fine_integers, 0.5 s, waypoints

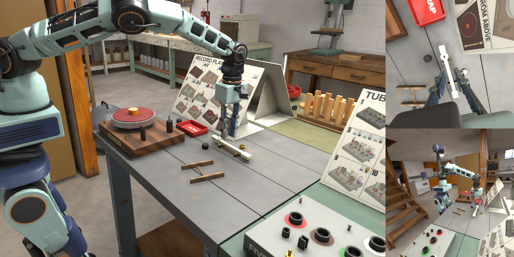R 602 -275 68, 0 0 -100, 100 -3 0, 28. Base. Camera -61 -929 487, 56 73 -40, 79 -61 0
60204,-27542,6779,-22522,-21855,-13,2804,0,0,0

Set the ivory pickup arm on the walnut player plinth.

59750,-27561,3267,-22764,-21708,-161,2803,2,20,0
